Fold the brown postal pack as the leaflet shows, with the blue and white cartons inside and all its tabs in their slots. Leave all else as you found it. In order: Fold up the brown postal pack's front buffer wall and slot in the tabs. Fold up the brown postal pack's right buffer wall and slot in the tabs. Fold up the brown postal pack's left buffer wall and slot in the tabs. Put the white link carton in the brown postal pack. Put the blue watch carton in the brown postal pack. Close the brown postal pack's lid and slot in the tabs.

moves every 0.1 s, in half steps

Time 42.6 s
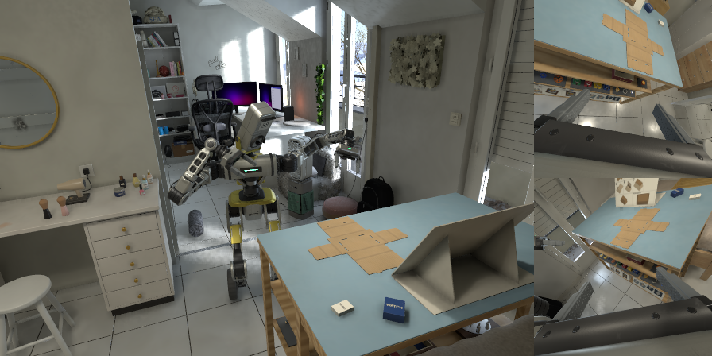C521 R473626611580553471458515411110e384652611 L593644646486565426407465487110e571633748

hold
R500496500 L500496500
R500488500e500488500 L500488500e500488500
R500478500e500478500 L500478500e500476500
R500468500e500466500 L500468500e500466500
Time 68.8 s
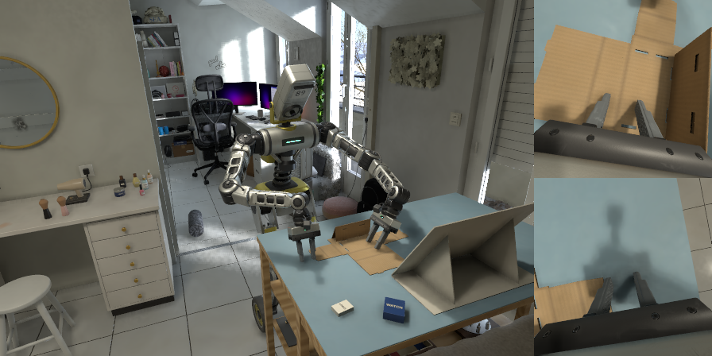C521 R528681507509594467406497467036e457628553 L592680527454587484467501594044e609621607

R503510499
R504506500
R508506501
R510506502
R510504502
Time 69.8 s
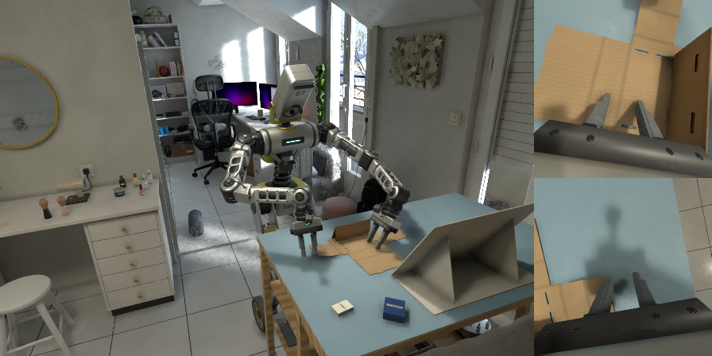C521 R530674508508594467406496467034e458626552 L592680527454587484467501594044e609621607

R522476505
R526484506502498496500
R529492508503498493500
R535502510504500486500
R533510510504500484500
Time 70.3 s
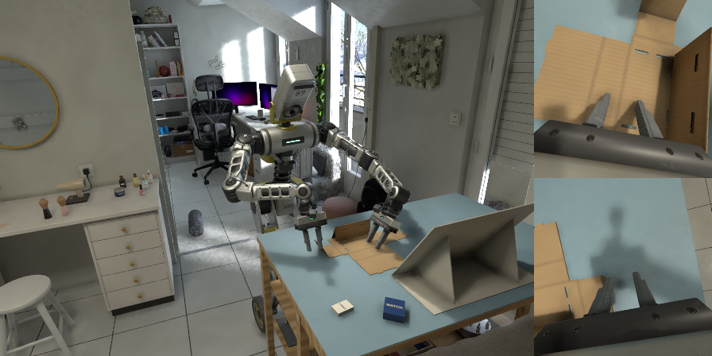C521 R536671510514594468406503467035e461625552 L592680527454587484467501594044e609621607

R535526510508500482500
R532532507509500480500
R524514506505500483500
R520492504504500486500
R527480507505500487500
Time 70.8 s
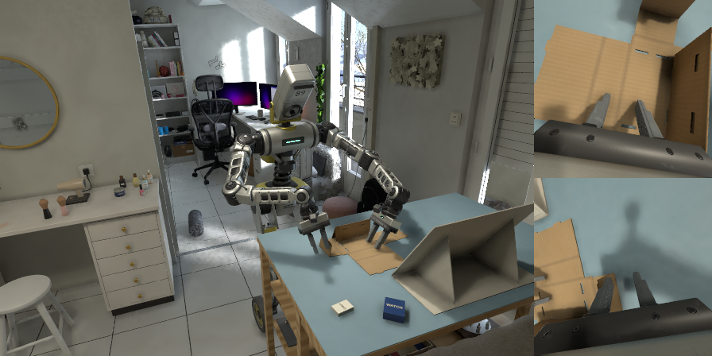C521 R542673512528592473407519467035e460629553 L592680527454587484467500594044e609621607

R535476510506500485500
R543478512508500482500
R550484515508498482500
R552494515504498486500
R552504515502500494500
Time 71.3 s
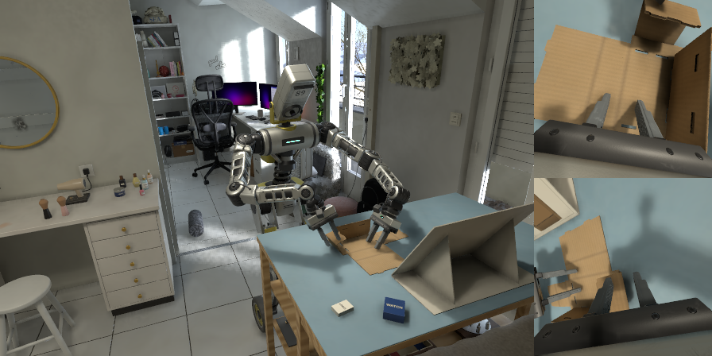C521 R554668517541588478411533468035e464630553 L592680527454587484467501594044e609621607

R547512513499500502500
R539518510497500512500
R529520508493500523500
R522516505489500530500
R514512502490500528500
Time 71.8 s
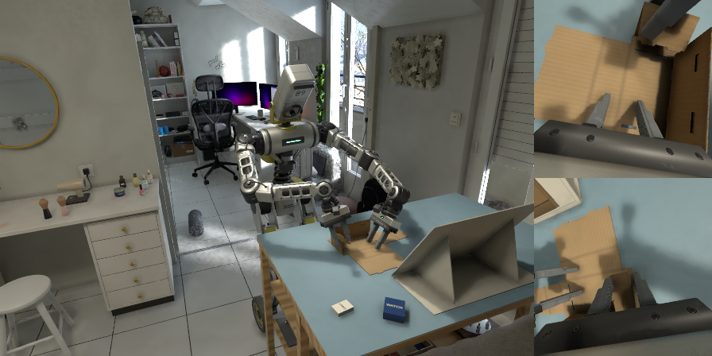C521 R563671520526593473407516466036e478628553 L592680527454587484467501594044e609621607

R509508499493502523500
R507506499493502521500
R507506499494500519500
R505504498497500512500
hold
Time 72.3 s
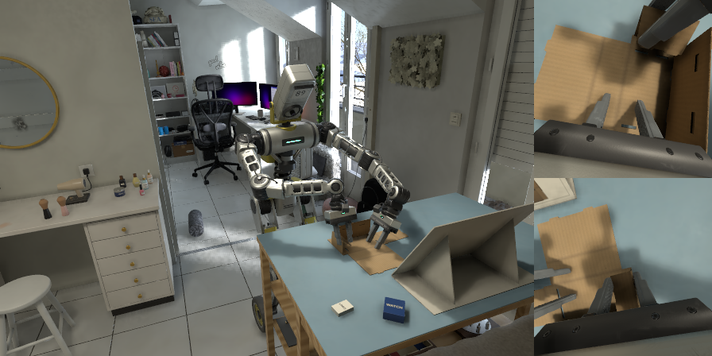C521 R565672520511594468406500467036e488625554 L592680527454587484467501594044e609621607

hold
R503510499500500500488
R506516500
R512520503
R516520504
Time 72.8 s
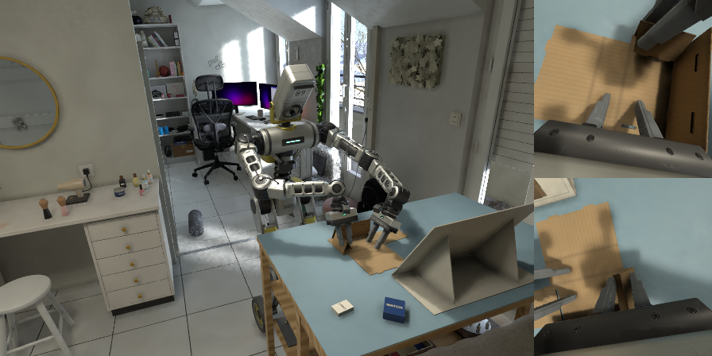C521 R566674521511594467406500467025e489625555 L592680527454587484467501594044e609621607

R514518504
R512516503
hold
R510514502
hold
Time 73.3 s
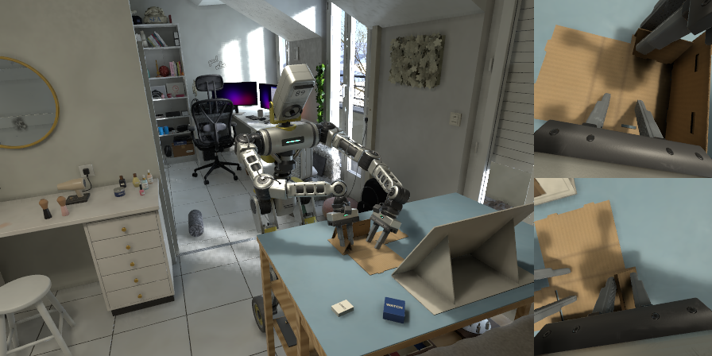C521 R567675521510594467405499467026e491625555 L592680527454587484467501594044e609621607

hold
R506512500503498497474
R503512499
R503512499
R503514499
hold
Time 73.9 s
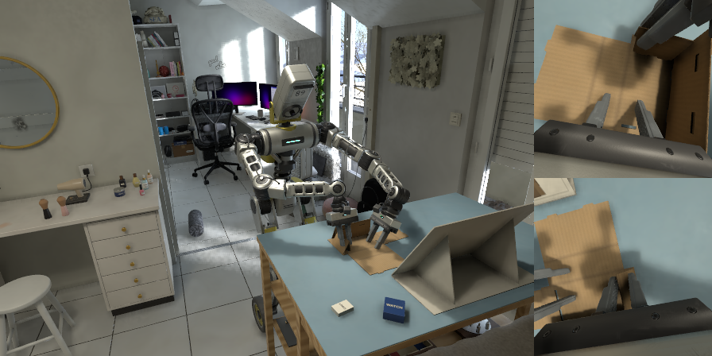C521 R566675521511594467406499467018e490625555 L592680527454587483467501594044e609621607

R503516499
R503516499
hold
R501516498
hold
R506518500
R512522503
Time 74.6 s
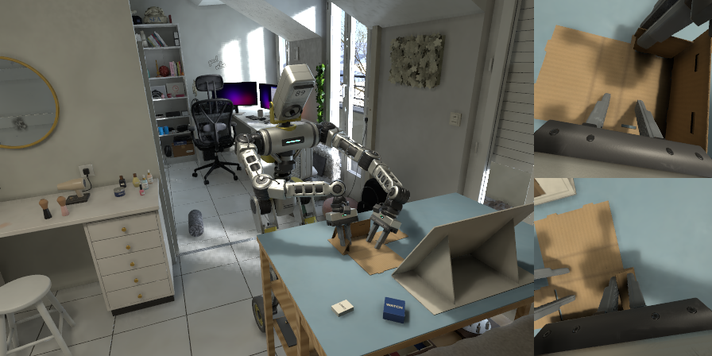C521 R566675521511594467406499466016e490625555 L592680527454587483467501594044e609621607

R514522504501500498500
hold
hold
R508520501501500498500 L500528504503500499492
R504518500499500502500 L500522504
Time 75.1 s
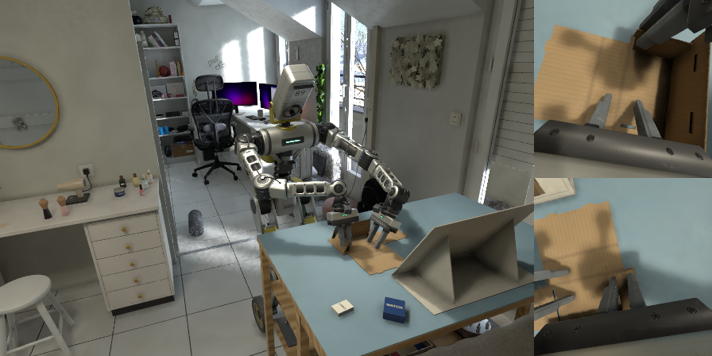C521 R566675521509593465406496467016e491625555 L592680528454587484467500595038e609621607

L503490503503496499500
L507454503503490499500
L515436500501480498500
L523450503502470496500
L528470505503466497500
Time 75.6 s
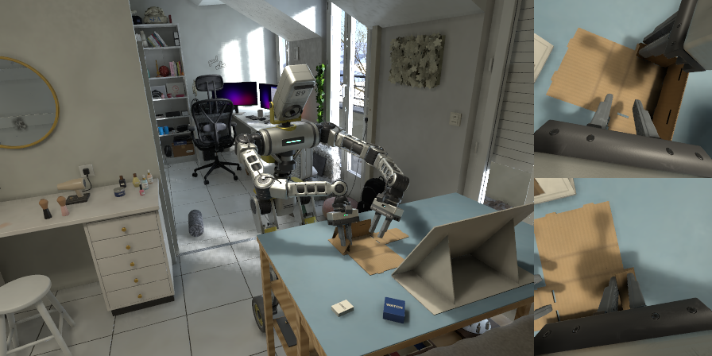C521 R566675521508593465406496467016e492625555 L596669529460589478451500587036e618618612

L534478508504464500500
L537486509503462499500
L540492513503462499500
L542496513503464499500
L542498513503464497500
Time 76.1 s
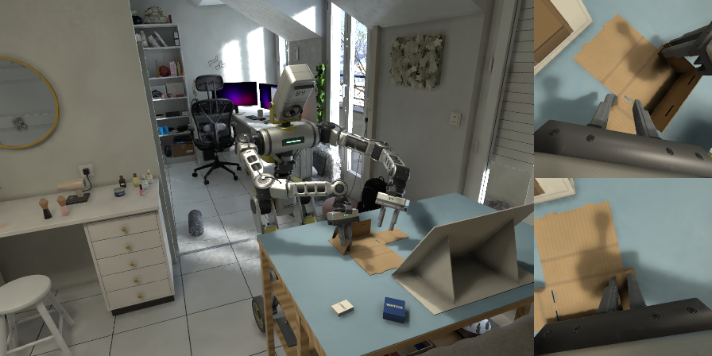C521 R566675521508593465406496467016e492625555 L606665533471590468424499565036e627616621

L543500516505464498500
L545500517505462498500
L545500517503462497500
L543500516503464499500
L544502514503464499500
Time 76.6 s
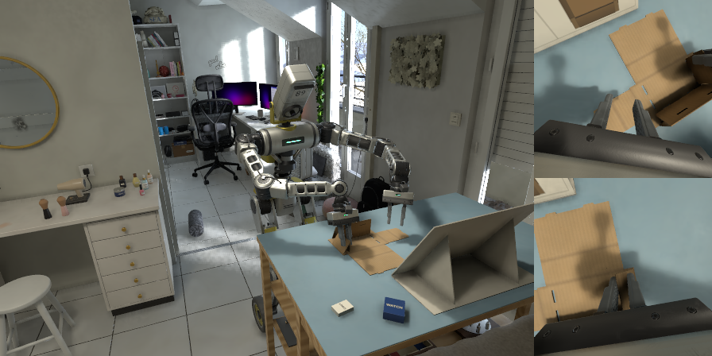C521 R566675521508593465406496467016e492625555 L618665538485592463406499534036e633614629

L546504515503462497500
L543506516503464497500
L545508517505464498500
L545512517505462498500
L545512517503462497500
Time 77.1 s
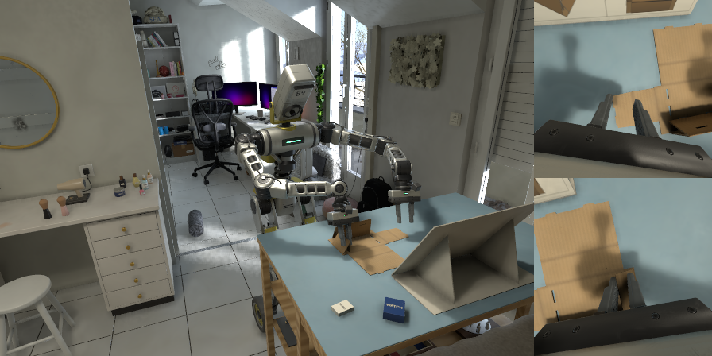C521 R566675521508593465406496467016e492625555 L630666543501593463400500499036e636613634

L542512518503464497500
L542512518503464499500
L542512518503464499500
L541512517503466497500
L526508511503478497500
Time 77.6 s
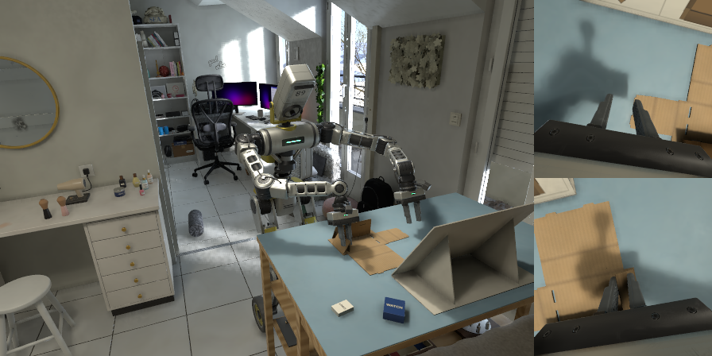C521 R566675521508593465406496467016e492625555 L640669548514594468406503467036e637613637

L510504502
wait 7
L501504498
hold
hold
hold
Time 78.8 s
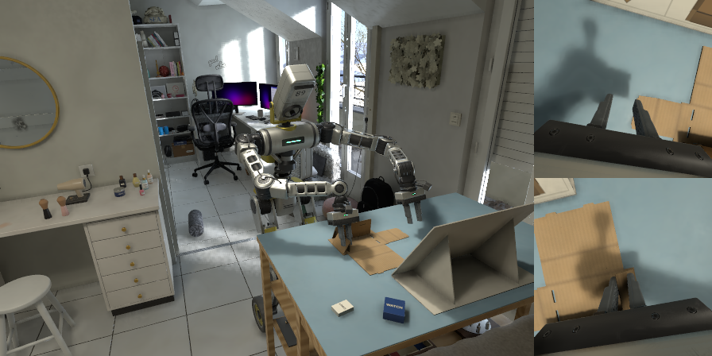C521 R566675521508593465406496467016e492625555 L641669548515594468406503466036e637613637

L502540494
L501572492
L498564495
L497536497
L501518498
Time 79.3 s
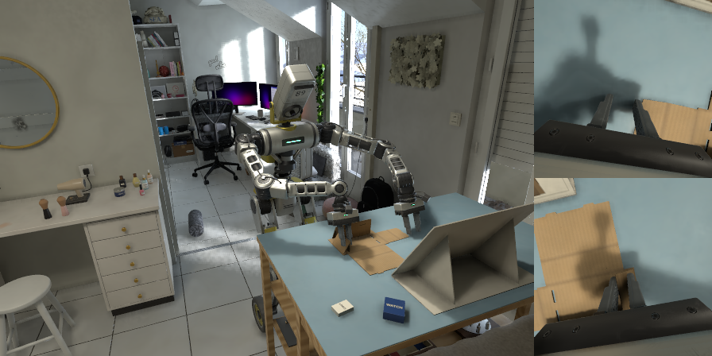C521 R566675521508593465406496467016e492625555 L640681547515594469406503466036e635618636

L501512498
L496506498
L493506497
L491506496
R502518501503500499500 L491504496
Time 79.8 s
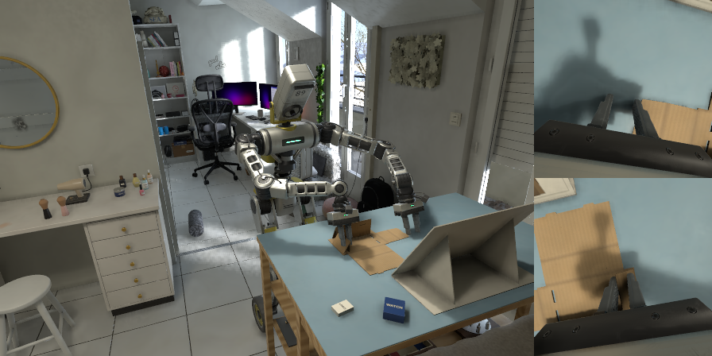C521 R566675521508593465406496467016e492625555 L640681547515594468406504466035e635618635

L493494495
L493480495
L492468494
L487466495
L483470493
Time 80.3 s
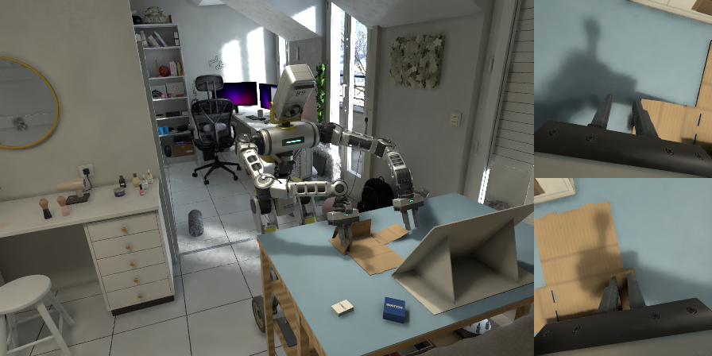C521 R566675521508593465406495467016e492625555 L639675547515594469406504466034e635616635

L480476491
L478484491498502506500
L474494489498502510500
L467502486497502512500
L465510485496500516500
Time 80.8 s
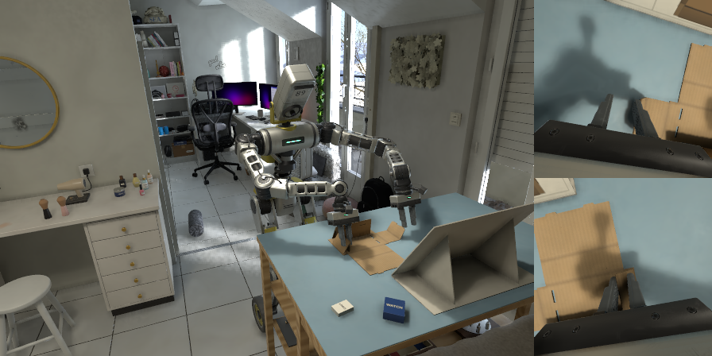C521 R566675521508593465406495467016e492625555 L633671545510594467406498466035e635615634

L465524485494500519500
L471532488493500523500
L478514491492500518500
L482492492495500511500
L476478490497502512500
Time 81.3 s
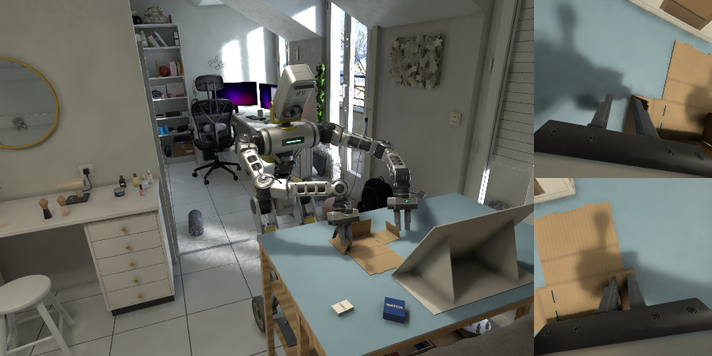C521 R566675521508593465406495467016e492625555 L626673542496592462407482467035e634619635

L469474487496502516500
L459478485494500519500
L451484482494500519500
L449496481496500516500e494502489
L451504482
